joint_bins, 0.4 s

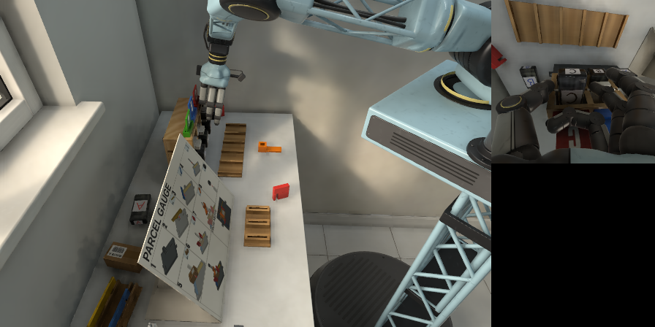R joints -52 74 -58 94 -93 -64 3, 758 235 180, 3 21 -98, -74 66 12, 65, tips 0 -47 176, 30 67 179, 0 41 180, -30 -25 119. Torso joints 730. Base. Camera -110 814 840, 57 -48 -67, -65 -76 0

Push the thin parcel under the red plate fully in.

128 128 128 130 128 128 126 114 128 128 128 128 128 128 128 129 127 128 128 128 128 128 128 128
